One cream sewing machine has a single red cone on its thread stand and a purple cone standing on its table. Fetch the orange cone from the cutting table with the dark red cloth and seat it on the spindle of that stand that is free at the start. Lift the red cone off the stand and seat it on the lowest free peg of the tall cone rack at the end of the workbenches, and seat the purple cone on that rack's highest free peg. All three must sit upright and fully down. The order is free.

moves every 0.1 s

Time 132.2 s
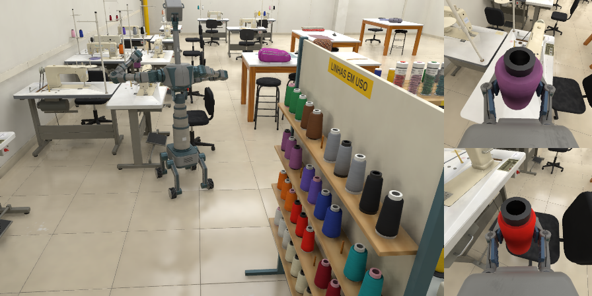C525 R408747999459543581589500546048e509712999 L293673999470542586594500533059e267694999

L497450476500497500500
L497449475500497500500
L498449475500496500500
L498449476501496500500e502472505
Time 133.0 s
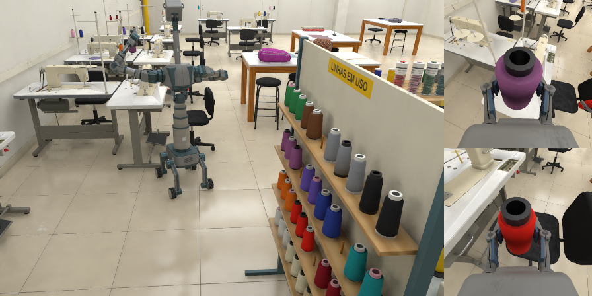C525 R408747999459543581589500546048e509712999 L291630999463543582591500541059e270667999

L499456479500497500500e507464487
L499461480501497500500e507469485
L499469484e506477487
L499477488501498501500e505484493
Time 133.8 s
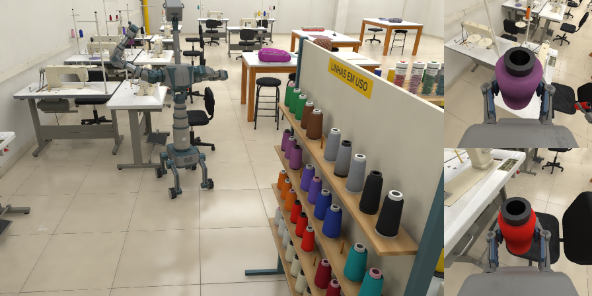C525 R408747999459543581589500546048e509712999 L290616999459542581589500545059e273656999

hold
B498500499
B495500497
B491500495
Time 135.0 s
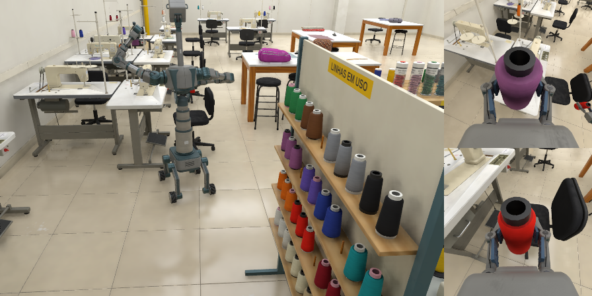C525 R428747999465543584592500538048e524712999 L304616999466542584593500538059e281656999

B458502479
B455503478
B452503476
B449503474
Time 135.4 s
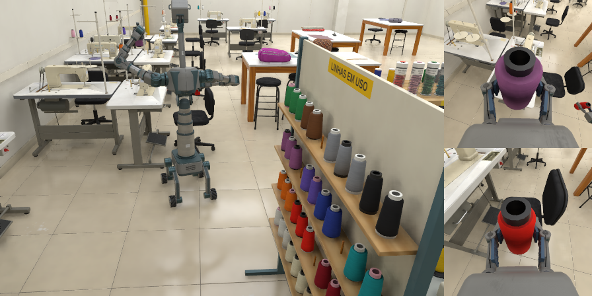C525 R444747999471543586595500532048e536712999 L316616999472542586595500531059e288656999

B446503473
B443503472
B441504471
B438504469
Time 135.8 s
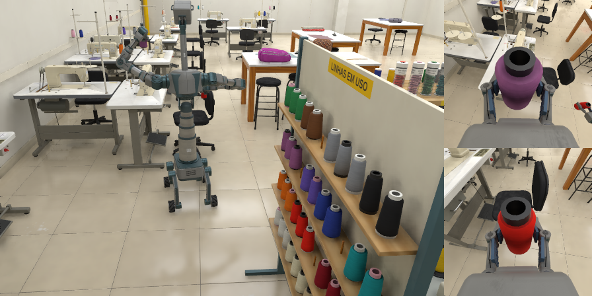C525 R462747999479543588597500524048e549712999 L330616999479542588597500523059e295656997

B436504468
B434504467
B432505466
B430505465
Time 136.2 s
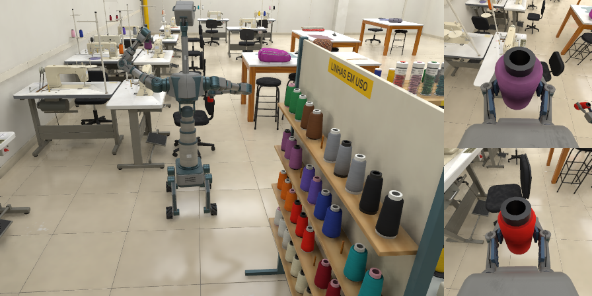C525 R479748999488543590599500514048e560712999 L344616999488542590599500513059e302656982

B429505465
B428505464
B426505463
B425505463
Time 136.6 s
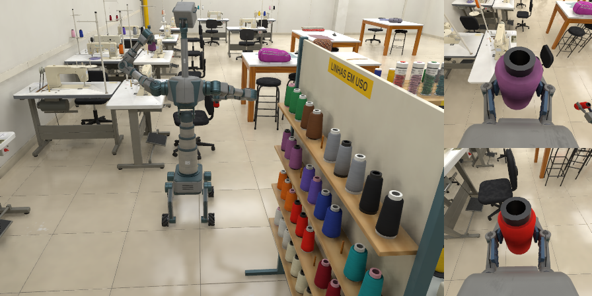C525 R495748999497543590600500503048e567712962 L357616999498542591600500502059e309656964

B424505462
B424506462
B423506462
B423506461
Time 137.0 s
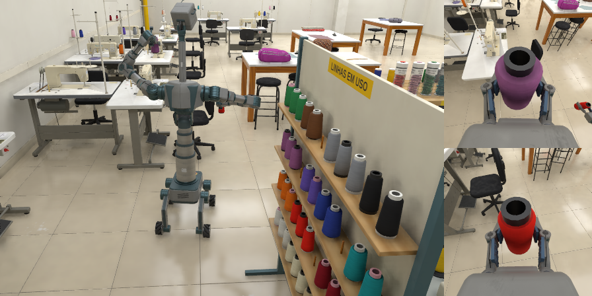C525 R506748997508543590600500492048e569712914 L367616997508542590600500491059e313656945

B423505461
B423505462
B423505462
B424506462
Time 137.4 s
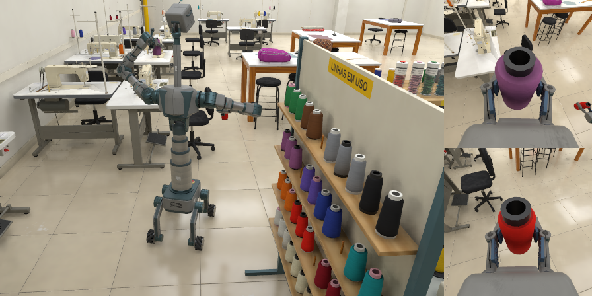C525 R514747955518543589598500480048e567712865 L376616971519542589598500479059e316656926

B424506462
B425506463
B426505463
B428505464
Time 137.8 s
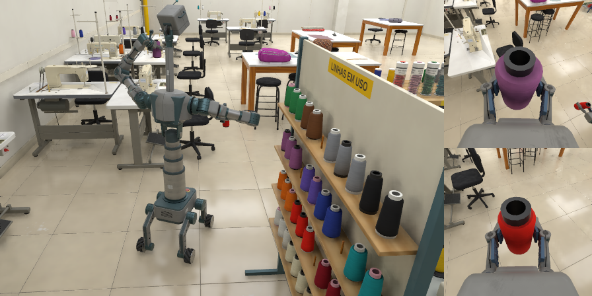C525 R515747914528543586595500469048e558712818 L380616945529542586595500469059e316656907

B429505465
B431505465
B432504466
B434504467
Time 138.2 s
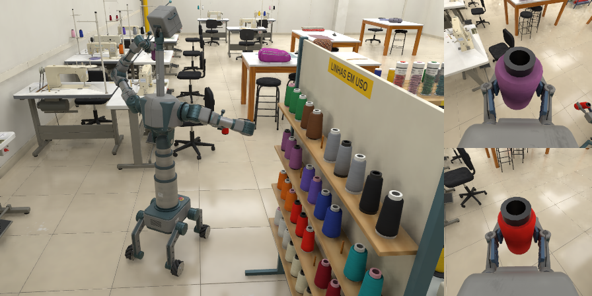C525 R513747876536543583591500460048e546712776 L382616921537542583591500459059e314656890

B437504468
B439504469
B441504471
B444504472
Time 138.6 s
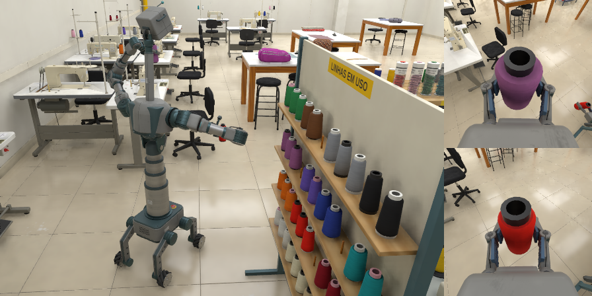C525 R508747843544543579587500452048e531712739 L382616900544542579587500451059e311656874

B447503474
B449503475
B452503476
B456503478
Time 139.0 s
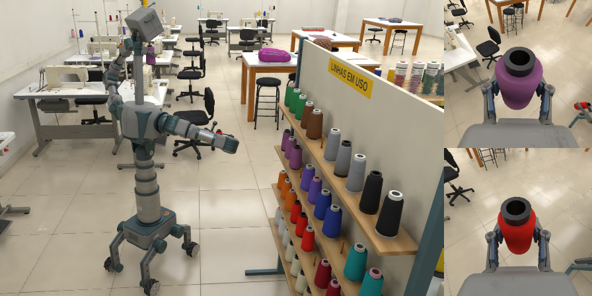C525 R502747816550543576584500445048e517712710 L380616882550542575583500445059e307656862

B459502480
B462502481
B465502482
B469502484
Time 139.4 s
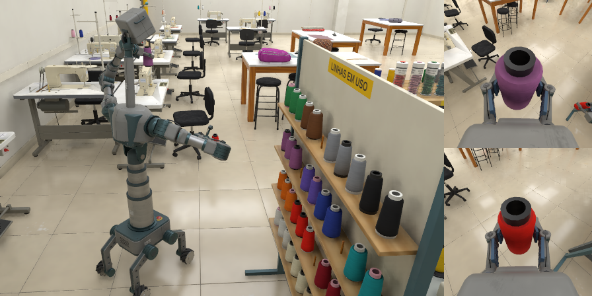C525 R496747796554543573580500441048e504712689 L377616870554542573580500440059e304656853

B473501487
B477501489
B480501490
B484501491
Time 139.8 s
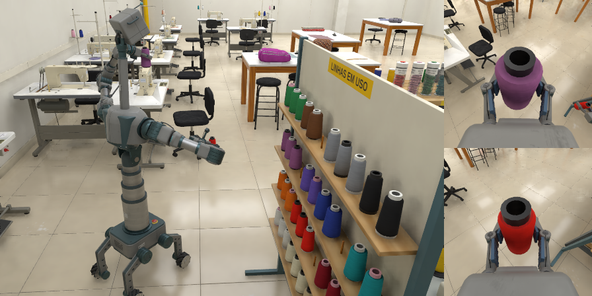C525 R491747785556543571578500438048e496712677 L376616862557542571578500437059e302656847

B487500494
B491500496
hold
B499499498
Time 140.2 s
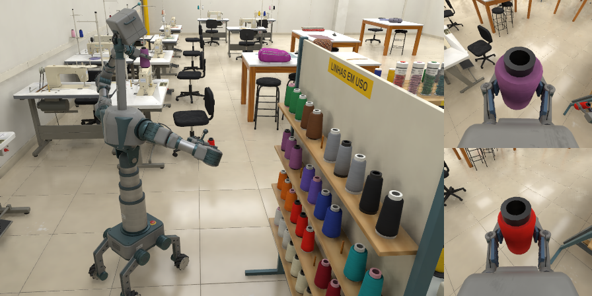C525 R490747781557542570578500437048e492712672 L375616859558542570577500437059e301656845

B498495496
B496488491
B494481486
R502499495501500500500 B492474481
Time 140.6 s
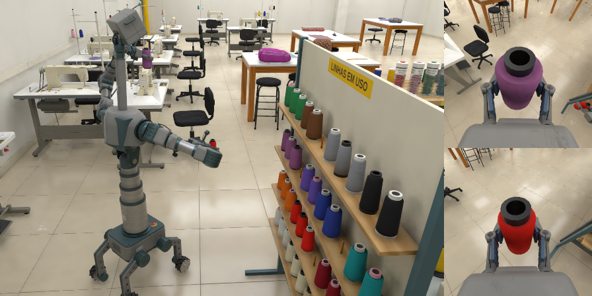C525 R494747773560543568576499434048e493712664 L381617855560542568575499434059e306655842

B490467476
R503500496 B488461471
B486457467
B484452463
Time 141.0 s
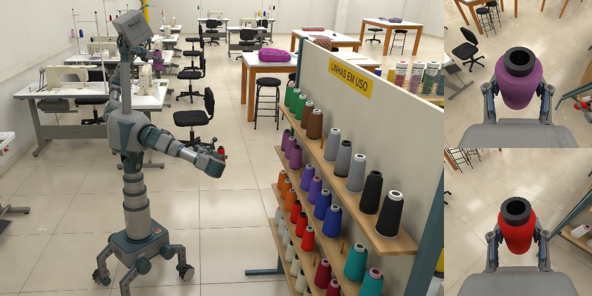C525 R508747744565542563569500428048e497712638 L404616836566542562569500428059e326655832

B482447459
B481443456
B479440453
B478436450
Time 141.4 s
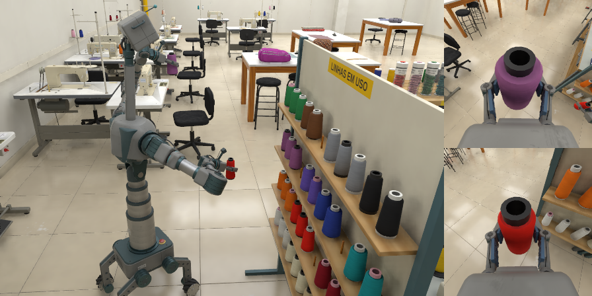C525 R523748702573542553559500419048e497712600 L432616807574542553558500419059e353655814

B477433448
B477432448
B476431447
B475430446
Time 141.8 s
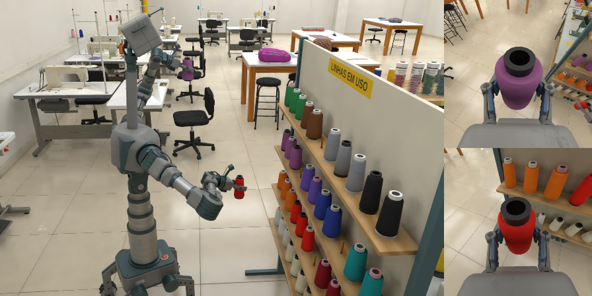C525 R533748650581542541546500411048e492712554 L460616768581542541545500411059e382655788

B476431446
B476432447
B477433449
B478435451
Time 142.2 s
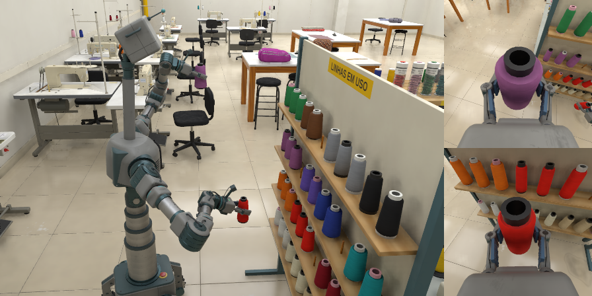C525 R535747597586542528531500405048e479712509 L480616725586542528531500405059e407656757

B479438452
B480442455
B482446458
B483450462
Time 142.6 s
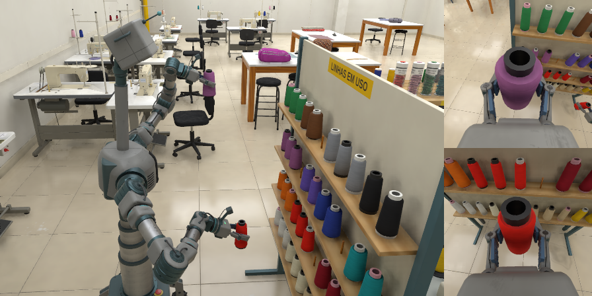C525 R529748553589542517518500402048e462712472 L493616687589542516518500402059e424656728

B485455466
B487461470
B489467474
B491473479
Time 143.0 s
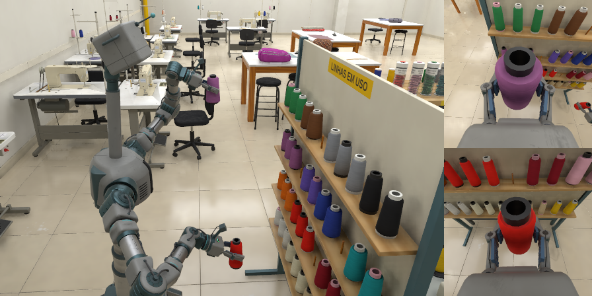C525 R523748525590542509510500401048e448712449 L498616661590542509509500400059e433656707

B494479484
B496486489
B498493495
B502495499
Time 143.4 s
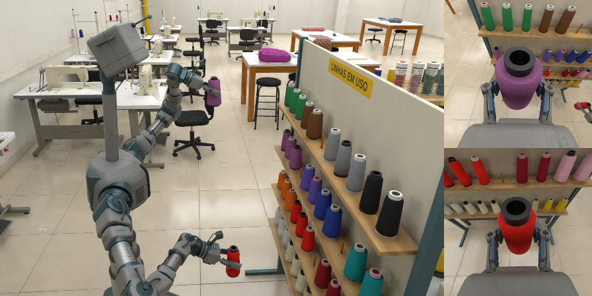C525 R520748516590542507507500400048e443713440 L499616653590542506507500400059e436656699

B509488499
B518476498
B526465498
B531457498
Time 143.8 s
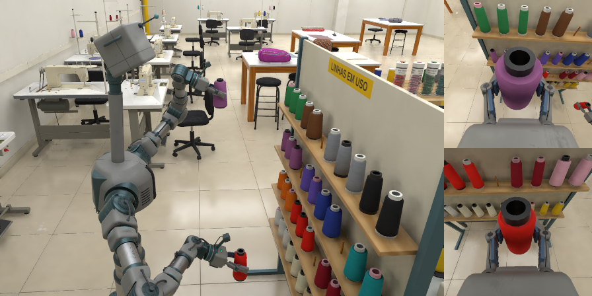C525 R529747507590542505507499400048e449712431 L508617646591542505506499400059e445656689

B534452497
B535451496
B534455497
B530462497
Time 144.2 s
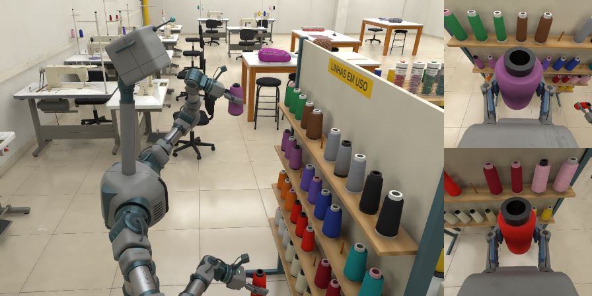C525 R545748483590542505506501400048e463712410 L525616620590542505505501400059e463655669

B524470498
B515481498
B506492499
hold
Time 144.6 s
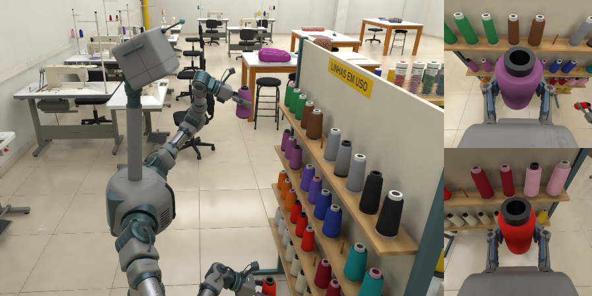C525 R550748476590542505505500400048e471713402 L531616614590542505505500400059e469656661

hold
hold
hold
hold
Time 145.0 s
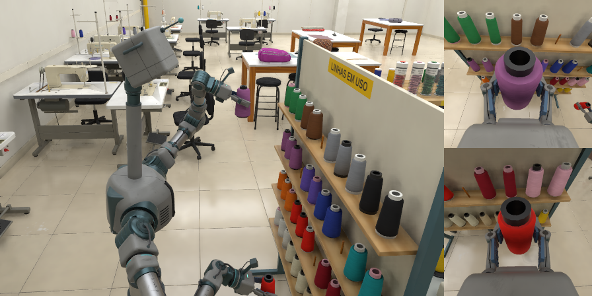C525 R550747478591542505505500400048e470712403 L531616616591542504505499400059e470656661

hold
hold
hold
hold
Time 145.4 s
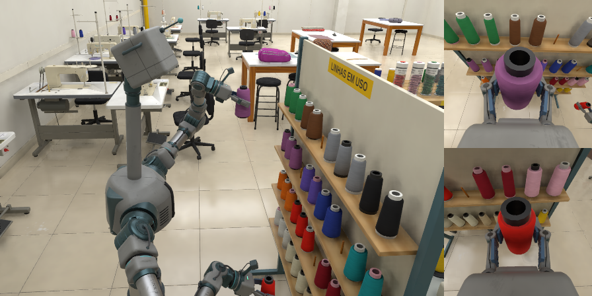C525 R550747477591542505505500400048e470712402 L531616615591542504505500400059e470656660

R504498510 L506498494
R509498519 L513498486
R514498528 L522499479
R517497535 L528499474
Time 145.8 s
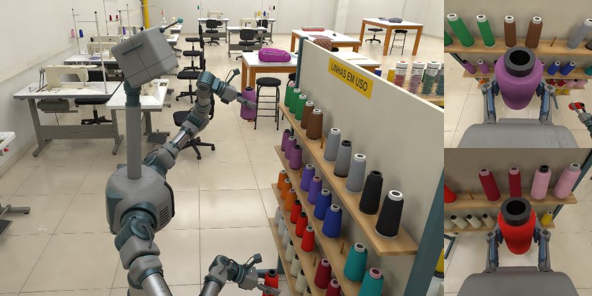C525 R555747486590542505505500400048e477717407 L538616608590543504505500400059e474654657

R520497542e537516535 L532498469
R522497546500499500500e538514541 L535498465500499499500
R523496549e536513544 L537498463
R523497549e533512546 L538498463
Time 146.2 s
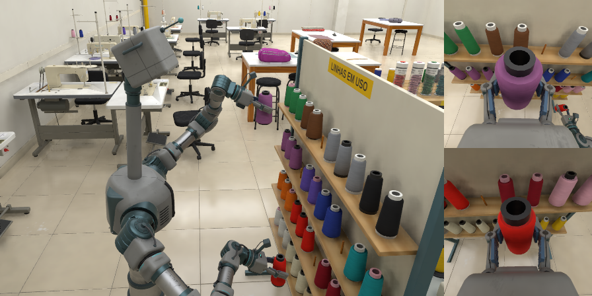C525 R565747506590543505506500400048e493723424 L554616593590543505506500400059e485650645

R523497549e530508547 L537497463
R523497549500499499500e527506548 L537498463500500499500
R524496548e523503548 L538497464
R526497546e520501548 L539497466
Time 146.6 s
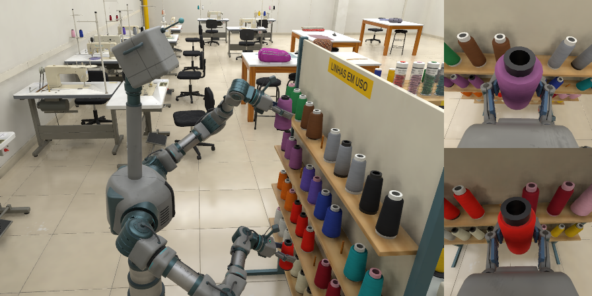C525 R577747527591542505506500400048e504726445 L572616578590543506506500400059e494646629

R531496542e517497546 L542497471
R536497536e515494542 L545498477
R542496525e512491536 L547497486
R545497515e509490530 L546498493
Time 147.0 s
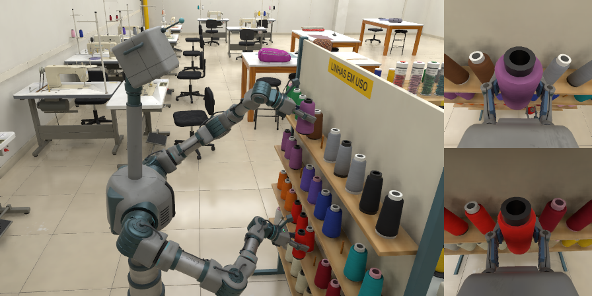C525 R594746541590543505506500400048e511724463 L592616570590544506506500400059e500644612

R541497507e507490524 L540497498
R534497502 L532497501
R525497500 L523496502
R518496499 L515496502
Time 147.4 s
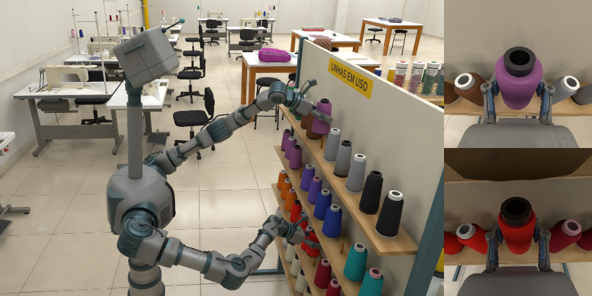C525 R608746543590543506506500400048e514720472 L606616570590543505506500400059e501642597

R508497499 L506497501
R502498498 L500498501500499499500
L497498501
hold
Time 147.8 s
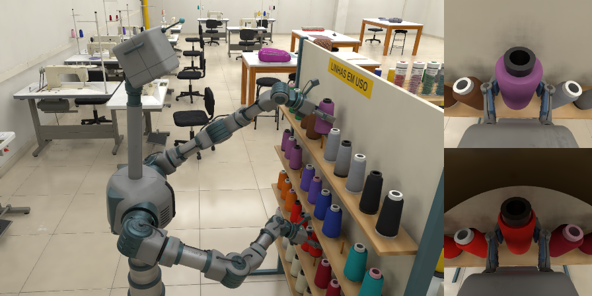C525 R610746542590542506506500400048e514719474 L608615570590542506507500400059e501642593

hold
hold
R498498499 L496499500
R498498498 L494499499
R498498498
